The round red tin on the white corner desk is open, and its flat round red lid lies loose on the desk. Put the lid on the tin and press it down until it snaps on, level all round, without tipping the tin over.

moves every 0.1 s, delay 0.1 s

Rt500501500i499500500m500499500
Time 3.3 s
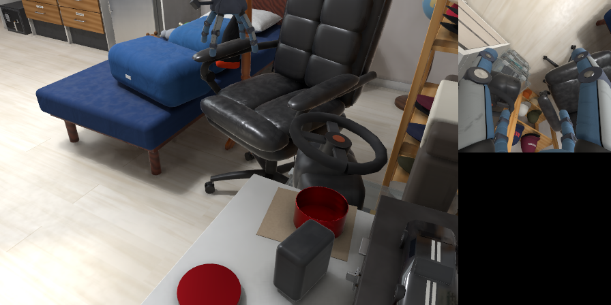C534 R499588519500600500550500586150t500414647i586500647m500586647r414500647e435544530

Rt500505500i496500501m500499499
Ri484500505
Rt500504500i484500505m500498500
Ri484500504m500496500
Ri484500503
Ri484500502
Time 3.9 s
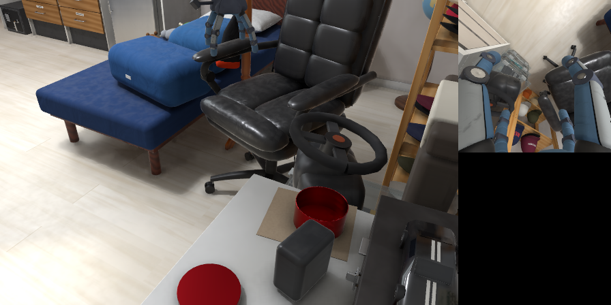C534 R499588519500600500550500586146t500420647i568500652m500582647r414500647e435544530

Ri484500501
Ri484500500
Ri484500499
Ri484500499
Ri484500498
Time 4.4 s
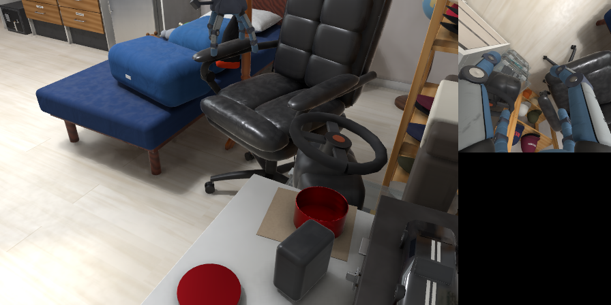C534 R499588519500600500550500586144t500420647i545500653m500580646r414500647e435544530

Ri484500497
Ri484500496
Ri485500495 B504500500
Ri485500495 B515500500
Ri486500494 B530500500
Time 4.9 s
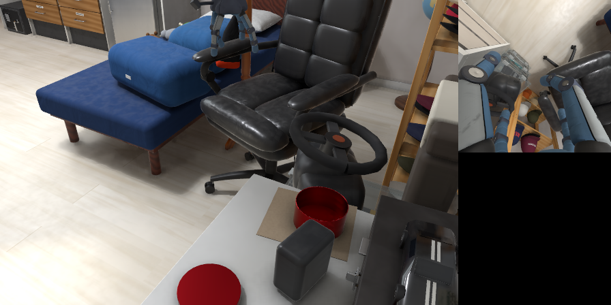C534 R500588519500600500550500586144t500420647i522500648m500580646r414500647e436544530

Rt500499500i486500493 B544500500
Ri486500493 B553500500
Rt500499500i487500492 B558500500
Rt500499500i487500491 B559500500
Rt500499500i488500491 B556500500
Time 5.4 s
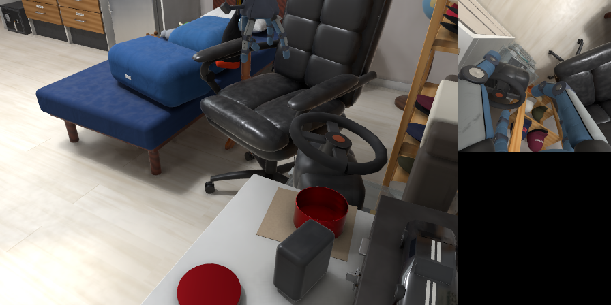C534 R522588505500600500550500586145t500419647i502500638m500580646r414500647e456544518

Rt500499500i489500490 B548500500
Rt500499500i490500490 B537500500
Rt500499500i492500492 B522500500
Rt500499500i495500493
Ri497500494
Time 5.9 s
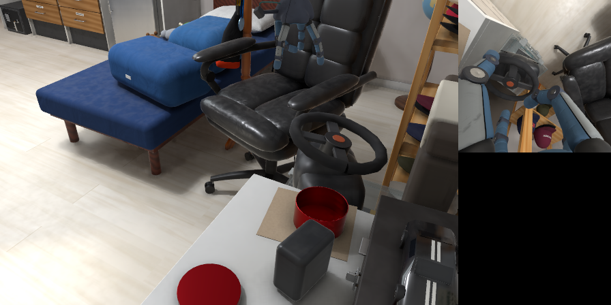C534 R541588495500600500550500586147t500417647i487500624m500580646r414500647e477544506

hold
hold
hold
hold
R501500498
R503500491500502499500
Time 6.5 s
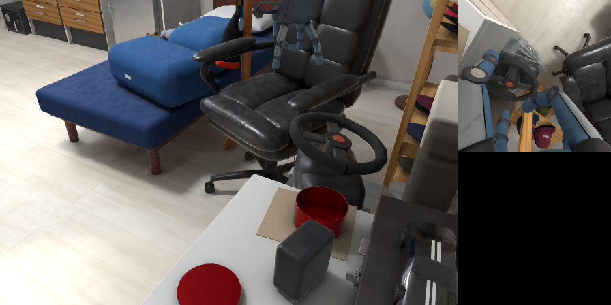C534 R540588495500600500550500586147t500416647i485500619m500580646r414500647e476544507

R506498477499504497500
R509497461499506495500
R511497445498508493500
R509495430496510492500
R503493415495512491500
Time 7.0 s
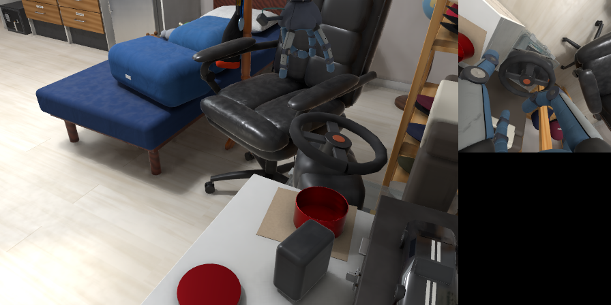C534 R544587475508600498559497580147t500416647i485500619m500580646r414500647e478542500

R495491402494513490500
R485489393492515490500
R473486388490516491500
R459484387489516492500
R447483390488515493500
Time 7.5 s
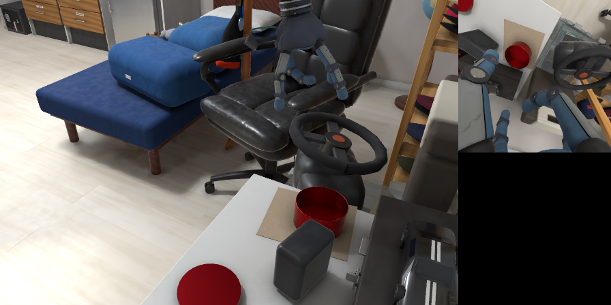C534 R537581419522596481578495563147t500416647i485500619m500580646r414500647e476535478

R437483397488515494500
R430482408488514495500
R430483423489513497500
R436486438490511498500
R446488453492509499500
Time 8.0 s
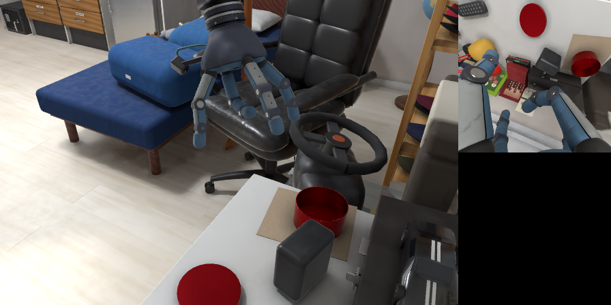C534 R504572370522587457591498542147t500416647i485500619m500580646r414500647e461528457

R459492469494506500500
R477494483496504500500
R491498494
hold
hold
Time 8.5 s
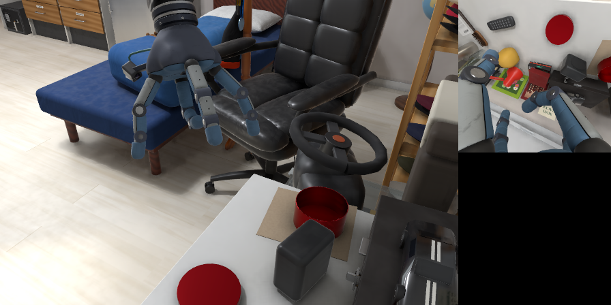C534 R489568358519584449594500534147t500416647i485500619m500580646r414500647e454526452

hold
hold
hold
R500503500
R500507500e500506499
R500512500e500512499
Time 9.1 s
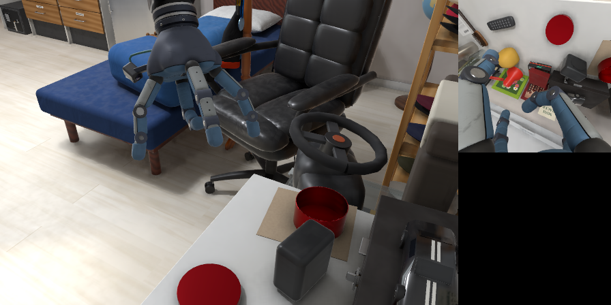C534 R489569358519584449594500534147t500416647i485500619m500580646r414500647e454526452

R500516500e500517499
R500519500e500519500
R500523500e500520500
R500525500e500520500
R500522500e500520500
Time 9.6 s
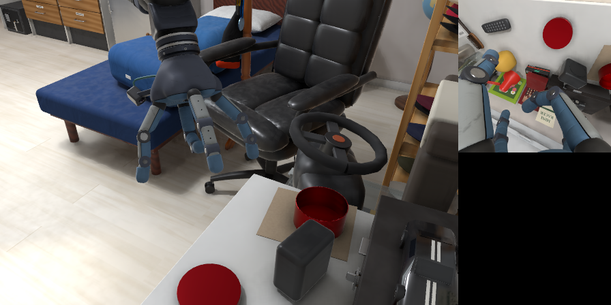C534 R489580358519584449594500534147t500416647i485500619m500580646r414500647e454534452

R500520500e500520500
R500519500e500520500
R500518500e500520500
R500519500e500520500
R500520500e500520500
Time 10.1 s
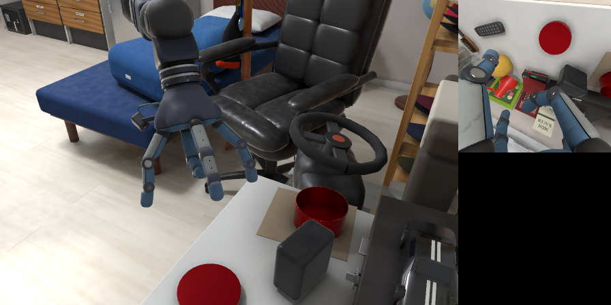C534 R489591358519584449594500534147t500416647i485500619m500580646r414500647e454545452

R500521500e500520500
R500520500e500520500
R500519500e500520500
R500520500e500520500
R500520500e500520500
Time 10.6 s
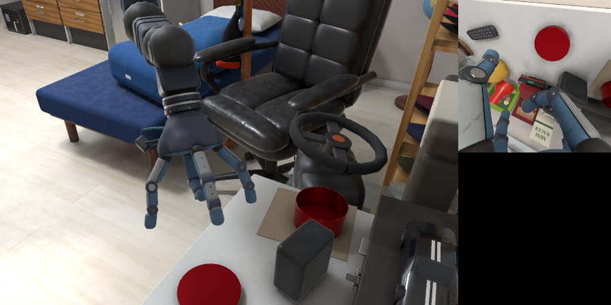C534 R489602358519584449594500534147t500416647i485500619m500580646r414500647e454556452

R500519500e500520500
R500519500e500520500
R500520500e500520500
R500521500e500520500
R500520500e500520500
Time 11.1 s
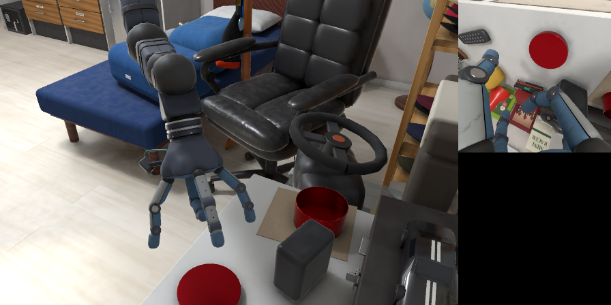C534 R489613358519584449594500534147t500416647i485500619m500580646r414500647e454567452

R500519500e500520500
R500519500e500520500
R500520500e500520500
R500520500e500520500
R500519500e500520500
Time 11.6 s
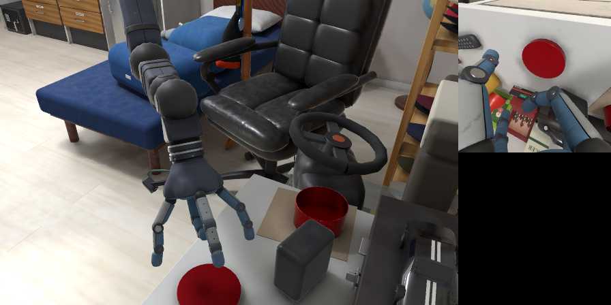C534 R489624358519584449594500534147t500416647i485500619m500580646r414500647e454578452

R500517500e500519499
R500513500e500518499
R500508500e500512499
R500504500e500505499
hold
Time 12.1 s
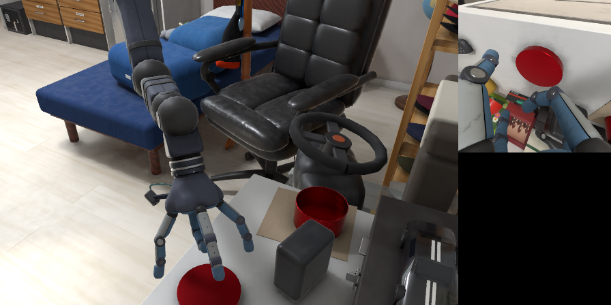C534 R489631358519584449594500534147t500416647i485500619m500580646r414500647e454588452

hold
hold
R501510493
R502519487
R502525487
R502528491
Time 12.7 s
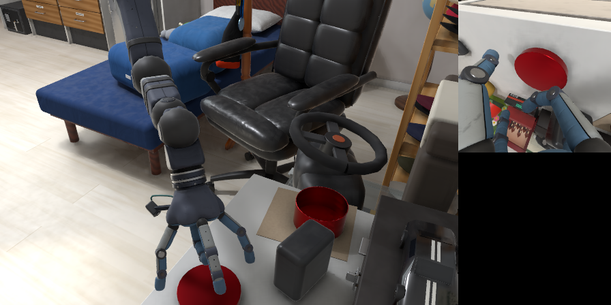C534 R489636354519584449594500534147t500416647i485500619m500580646r414500647e455585450

R501523496
R500514498
R500507500500501500500
hold
hold
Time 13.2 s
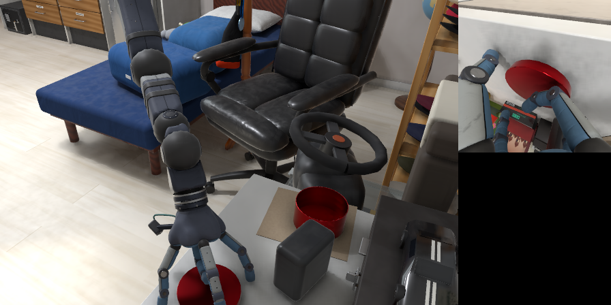C534 R490645353518584449594500534147t500416647i485500619m500580646r414500647e456580447

hold
Rt500509500m500494501
Rt500510501m500484504
Rt500511501m500484503
Rt500512500m500484503
Rt500511499m500484501
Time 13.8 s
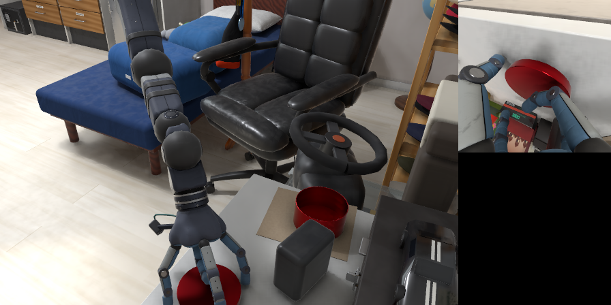C534 R490645353518584449594500534123t500427648i485500619m500567649r414500647e456580447

Rt500508499m500484501
Rt500508499m501484501
Rt500511499m501484500
Rt500515499
Rt500516500
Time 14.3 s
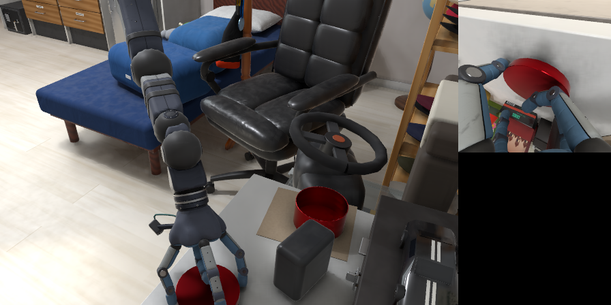C534 R490645353519584449594500534112t500434646i485500619m500562650r414500647e456580447

Rt500517501
Rt500517502
R500499500
R501490501
R502479502499499500500
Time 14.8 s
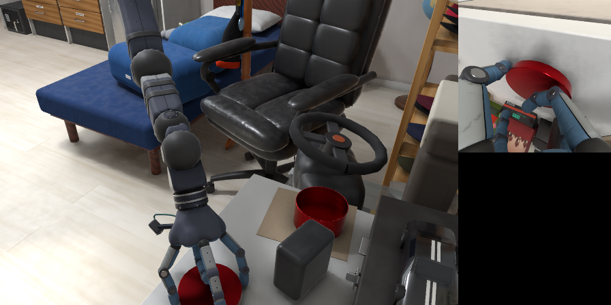C534 R490644353518584449594500534111t500439647i485500619m500566649r414500647e456580447

R502465504
R503454507498499499500
R506449509497499499500
R510452513496498499500
R521461519496495498500
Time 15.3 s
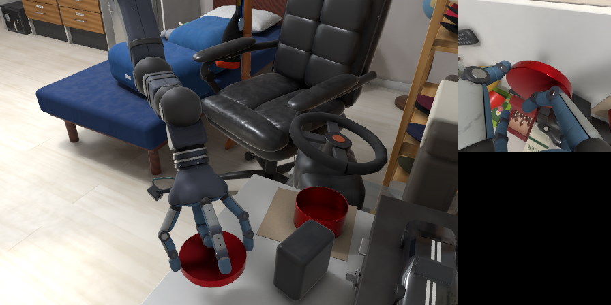C534 R492622356520581446594500535111t500439647i485500619m501566649r414500647e456586451

R531473526497493498500
R537485530497492499500
R542494532498491499500
R543499532499491500500
R543500531500491500500
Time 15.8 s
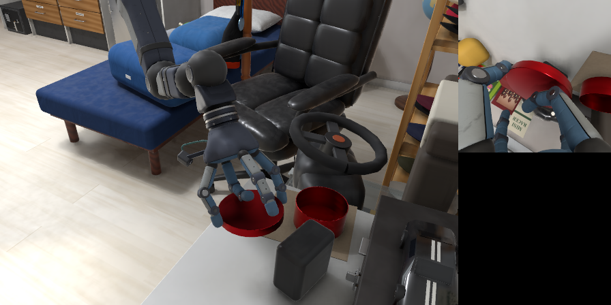C534 R510612371530578445588500548111t500439647i485500619m501566649r414500647e461591458

R544501532502491501500
R544501533503490502500
R544500532503490502500
R543501532504491503500
R542508529504491503500
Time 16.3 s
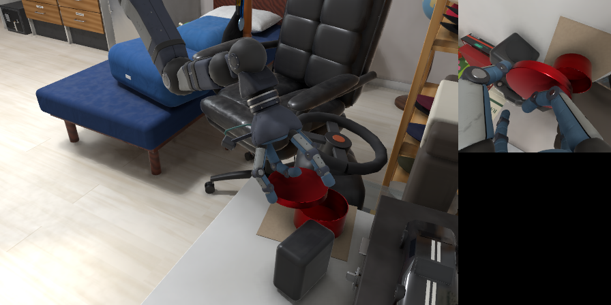C534 R533612389537581454578500563111t500439647i485500619m501566649r414500647e470591464

R539517525503492502500
R529524516502494501500
R517527508501497501500
R508523501
R503516500
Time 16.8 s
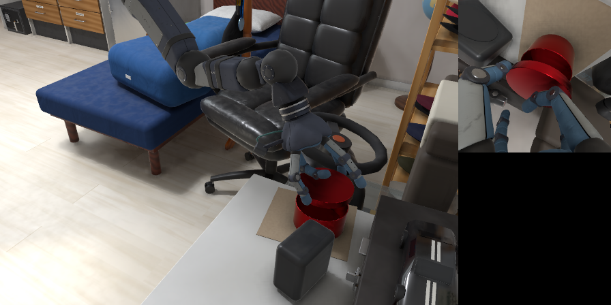C534 R548623398538584462571500571111t500439647i485500619m501566649r414500647e478588467

R500508499
hold
hold
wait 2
R498506499
R497511499
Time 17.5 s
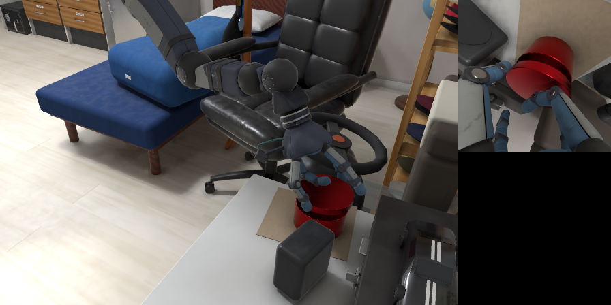C534 R548626398538584461571500571111t500439647i485500619m501566649r414500647e478588468

R497510499
R499505499
R500505500
R500508500
R500509500
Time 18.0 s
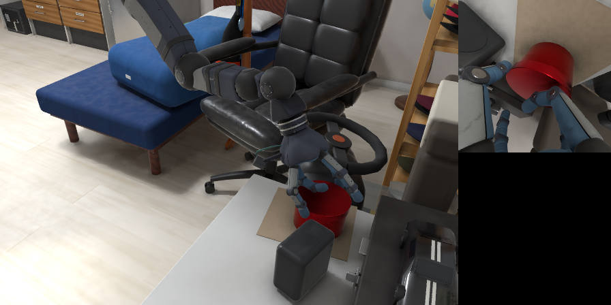C534 R548630397538584461571500571111t500439647i485500619m500566649r414500647e477590468

R500508500
hold
hold
hold
Rt500489500i505500507m500505500
Rt500498502m500499502
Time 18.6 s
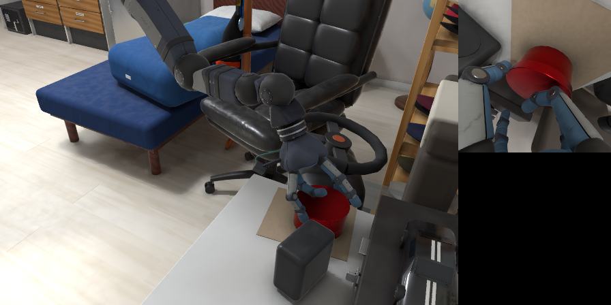C534 R548633397538584461571500571111t500439647i485500619m500566649r414500647e477590469

Rt500501503i504500507m500495503
Rt500499502i503500505m500498502
Rt500494501i502500505m500504500
Rt500489499i503500505m500509499
Rt500489499i502500503m500512498
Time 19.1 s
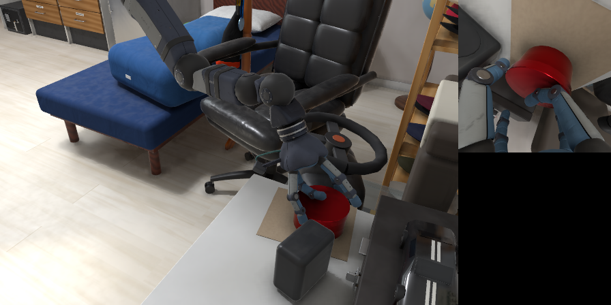C534 R548633397539584461571500571118t500433650i490500629m500567652r414500647e477590469

Rt500490499i502500503m500510498
R500501500t500492499i503500504m500509498
Rt500491498i504500504m500507498
Rt500491497
Rt500491497i504500503
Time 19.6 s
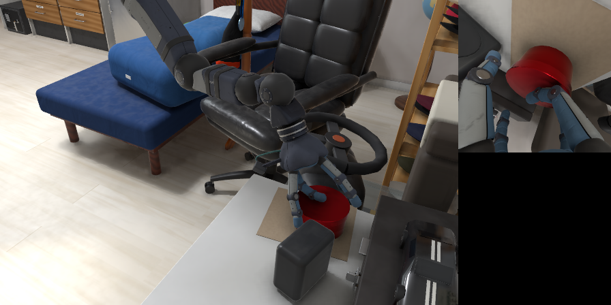C534 R548633397538584461571500571149t500418648i491500632m500582649r414500647e477590469

Ri504500502
R499505501i504500501
R498508502i504500500
R497511503t500501500
R496513504i507500505
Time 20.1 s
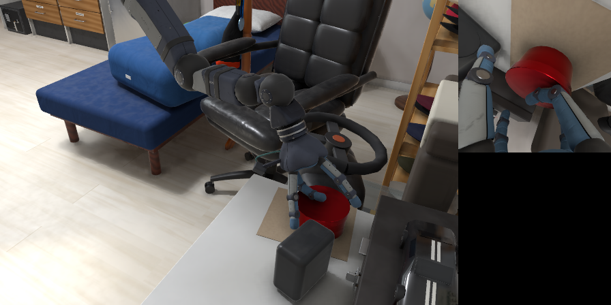C534 R548634397539584461571500571150t500409645i490500629m500584648r414500647e476591469

R496513504i511500509
R496514504i512500510
Ri511500510
hold
R498508502i511499510
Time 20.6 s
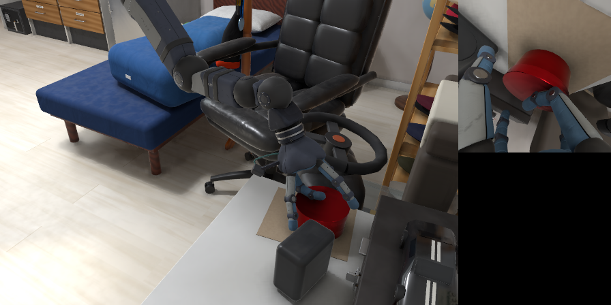C534 R547636398539584461571500571150t500410645i484500623m500584648r414500647e476592470

R500500500
R501488498
R502476498i511499510
R501462499i509500508
R500455501i501501502m500501499
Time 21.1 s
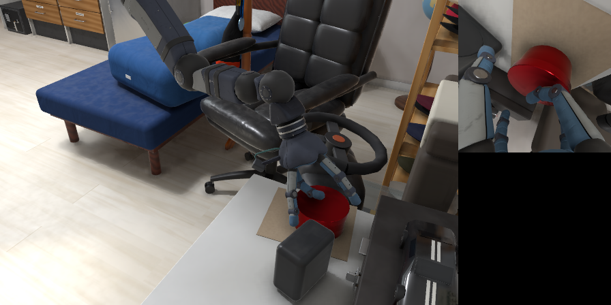C534 R547630398538584462571500571150t500410645i494499632m500584648r414500647e477590468

R496454503t500501500i497501498
R494459506i495501496
R496475505i496500497m500501499
R499491502m500501499
hold
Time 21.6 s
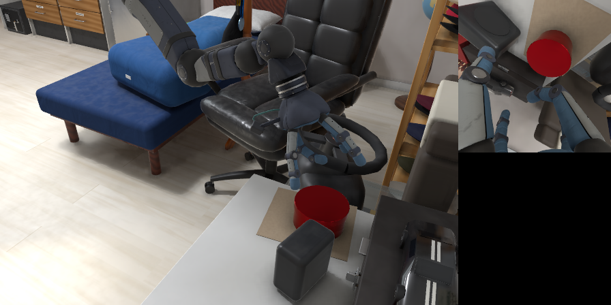C534 R546610399539584461571500571150t500411645i493500632m500585647r414500647e479586467

hold
R496496504499500499500t500508502i520500511m500488500r512500500
R492492508497500497500t500512501i569500518m500491500r509500500
R488489512496500496500t500506501i579500515m500497500r503500500
R486487514496500496500t500499499i567500505m500507499r493500499
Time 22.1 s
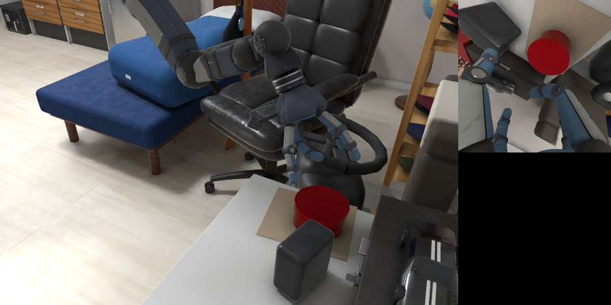C534 R544607401540582460571500571143t500418647i511500643m500577647r423500647e478589468

R488488513497500497500t500496501i544500496m500509500r491500500
R491491509498500498500t500496500i523500496m500506500r494500500
R496495505t500497500
hold
R500500500
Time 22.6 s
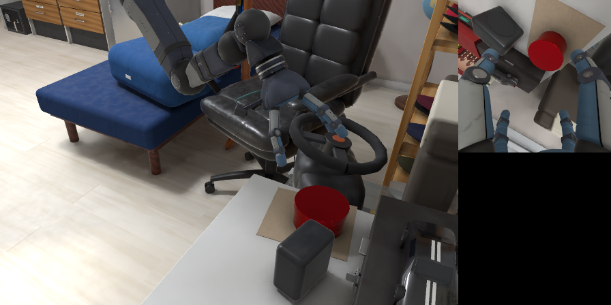C534 R538602407544578455571500571150t500415647i585500647m500586647r414500647e474595472

hold
hold
hold
hold
hold
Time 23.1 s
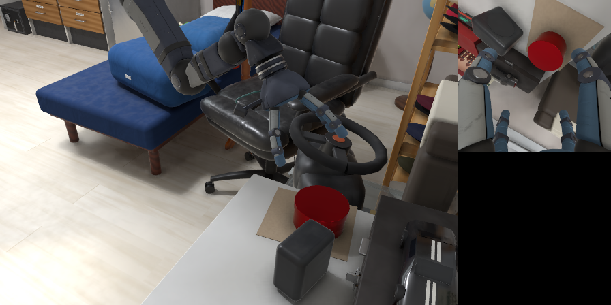C534 R538602407544578456571500571150t500414647i586500647m500586647r414500647e474595472

hold
hold
hold
hold
hold
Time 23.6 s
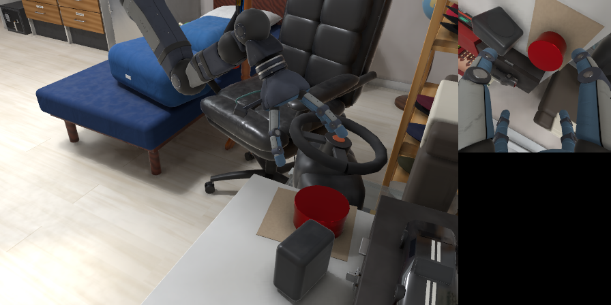C534 R538602407544578456571500571150t500414647i586500647m500586647r414500647e474595472

done
